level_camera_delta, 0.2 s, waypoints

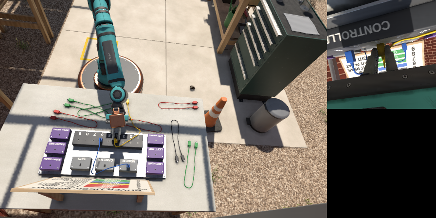R -109 980 405, 0 50 -86, 100 0 0, 16. Camera 1889, 12 85 52, 99 -14 0

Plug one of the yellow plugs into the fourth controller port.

R499500500502500500508
